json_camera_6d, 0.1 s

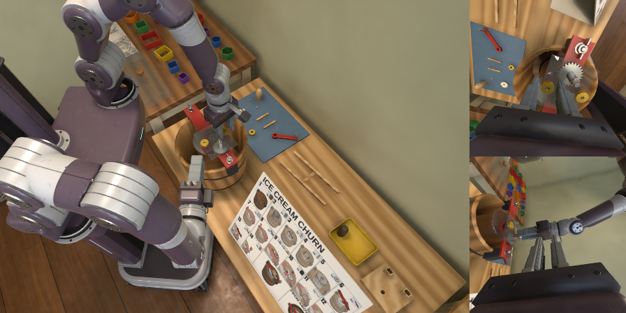R -93 16 805, 4 -86 51, -7 -51 -86, 17. L -31 -83 999, 8 51 86, -75 59 -29, 35. Base. Camera 1078, -8 -51 -86
{"right": {"position": [-0.093, 0.016, 0.805], "rotation": [-0.997, 0.004, 0.082, -0.072, -0.512, -0.856], "gripper": 0.017}, "left": {"position": [-0.031, -0.083, 0.999], "rotation": [0.655, 0.621, -0.430, -0.752, 0.594, -0.287], "gripper": 0.035}, "base": [0.000, 0.000, 0.000]}

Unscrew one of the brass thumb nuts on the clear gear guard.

{"right": {"position": [-0.093, 0.017, 0.805], "rotation": [-0.997, 0.004, 0.082, -0.073, -0.513, -0.855], "gripper": 0.017}, "left": {"position": [-0.031, -0.083, 0.998], "rotation": [0.226, 0.827, -0.514, -0.971, 0.232, -0.052], "gripper": 0.035}, "base": [0.000, 0.000, 0.000]}
